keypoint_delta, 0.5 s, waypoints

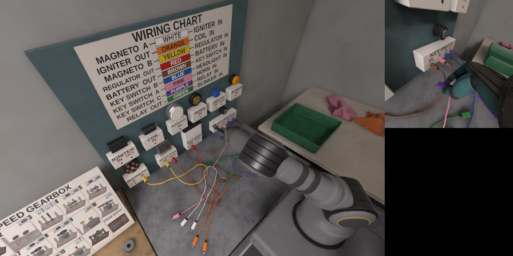R 109 698 645, -42 87 27, 66 9 75, 0, tips 11 31 104, 14 50 105, 6 37 56. Base. Camera 800, -6 69 72, 100 8 0

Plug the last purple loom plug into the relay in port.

R591409509445451521447462516t505525488i504474486m500500498 B500500500
